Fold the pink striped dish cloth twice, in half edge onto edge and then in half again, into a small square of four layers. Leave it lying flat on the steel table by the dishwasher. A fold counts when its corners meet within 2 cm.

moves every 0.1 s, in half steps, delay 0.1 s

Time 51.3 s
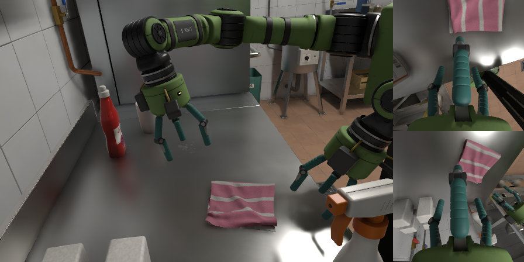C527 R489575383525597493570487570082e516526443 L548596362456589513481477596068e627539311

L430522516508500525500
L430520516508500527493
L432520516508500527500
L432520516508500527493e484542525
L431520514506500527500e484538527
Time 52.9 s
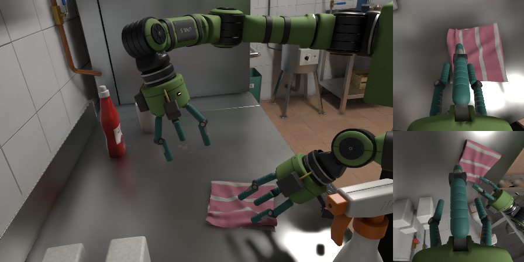C527 R489575383525597493570487570082e516526443 L522604368430568520491463593046e621554320

L502498500491498487497
L506496501484498475494
L510492501477498464500
L512496503475498462496
L512496503475498462500
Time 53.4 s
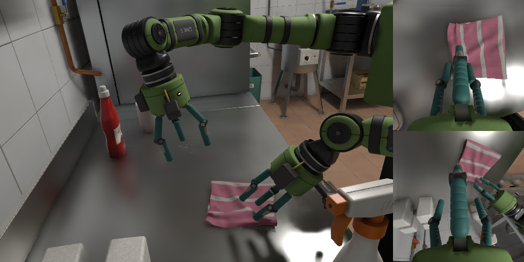C527 R489575383525597493570487570082e516526443 L523604368443581511485477596036e614546325

L512500501477496464500
L508512501484498475500
L504526500e484496525
L502538500496500496500
R502502496502500498490 L502538500498500500490
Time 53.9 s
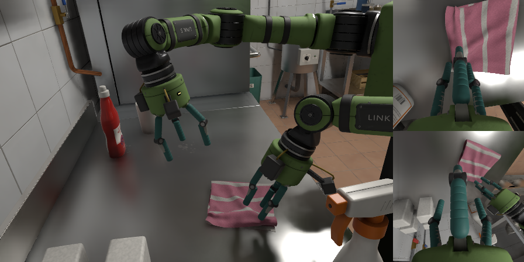C527 R489575383525597493570487570082e516526443 L525606368458591501481490598036e608543332

R516516479509498493500 L504528504
R531530461515498483483 L505516506496500502480
R543542447520496478500 L507506509490500503500
R547544446522496478489 L509504509486500505492
R549546448522496478500 L509504509484500505500
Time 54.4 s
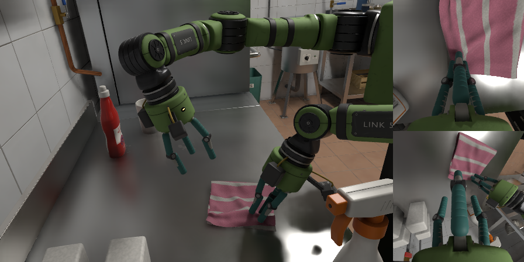C527 R494580376534594502567474569059e516527434 L526611369457590497481494598013e608545334

R550546452522496480488 L509506509486500505500
R550548452518498481500 L507504509490500503500
R550550454515498485487
R546552458511498489500
R543552464509498493489
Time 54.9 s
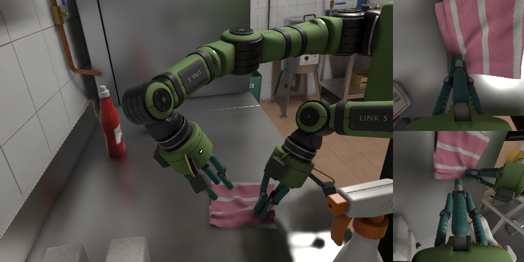C527 R505591366547587516561455565028e521534412 L527611371454588489481502598006e607543335

R539548471
R536544479502500498491 L500498502502500498500
R535540487 L500486502512500495500
R537540493498500500490 L500472502525500492500
R536540499 L502456502535500491500
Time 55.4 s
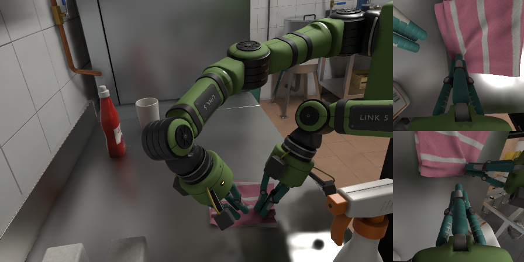C527 R515602360549585519559451564002e524541407 L527609371457590495481496598006e607543334

R536538505 L501450506537500489500
R524526504 L501462506527500492500
hold
R502502500
hold
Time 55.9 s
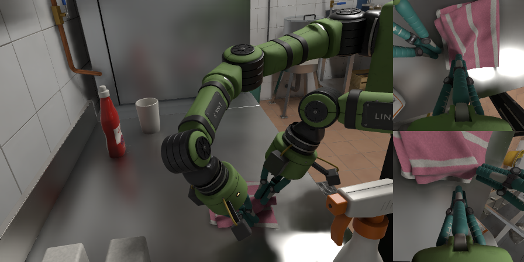C527 R519607361549585519559452565002e522543411 L528603372461591511480480596006e610543330

L500500500
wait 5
R507504507504500500500 L504502498490494503500
R515508515506498503500 L508504497477488506500e491476509
R520512520508498503500 L510506497467484507500
R518512522506498503500 L508508497465486507500
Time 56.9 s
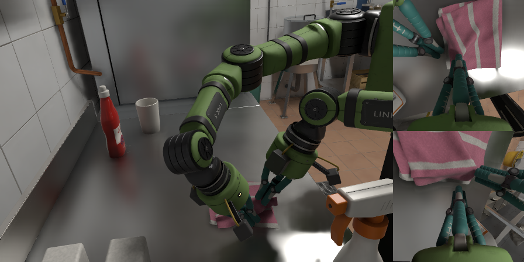C527 R520608362549585520559451564002e522544412 L528603372460591505477485596006e609542331

R515516517506498503500 L506510499463490507500
R511518513 L506512499463494507500
R507520509 L502512500465496507500
R503520508 L502514500469498507500
L500516502480500504500
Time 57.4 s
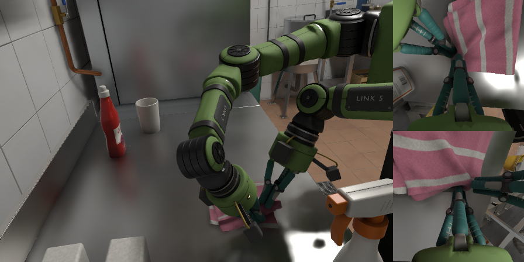C527 R524612365547585524559449563002e521545415 L530606371455585475470512595006e604538340

R500508504 L500518502e495518514
L501518506508500499500e507530491
Re500496498 L501518508522500496500e514534475
L501516508535500493500
L499516510541500491500
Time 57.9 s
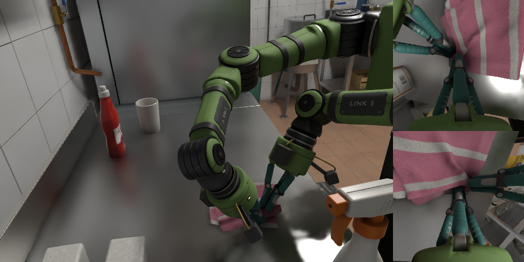C527 R524612366547585524559450563002e520545415 L530609373454585474470513594006e604542340

L501514510545500492500
L499512508543500494500
L500510504535500495500
L500508502524500496500
L500506502514500497500
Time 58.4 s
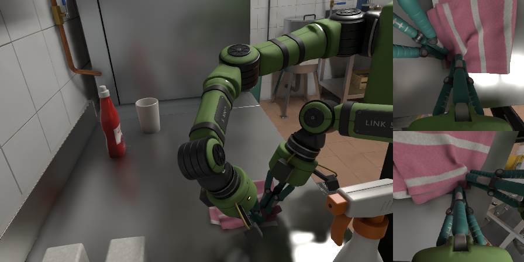C527 R524612366547585524559450563002e520544415 L530611374459591503470484594006e610549332

hold
hold
hold
R494486497
R488468497500498500510
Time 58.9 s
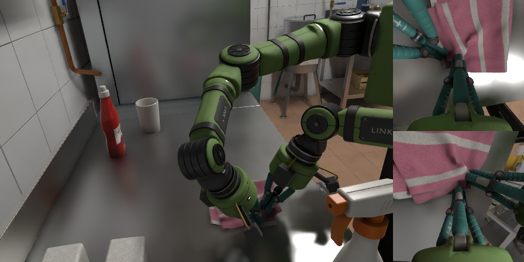C527 R524612366547585524559450563002e521544415 L530612374459591507470480593006e610549331

R480454502492492505506
R475454512481486510507
R470464520475480514500
R468474521471476514514
R466486523471474514500
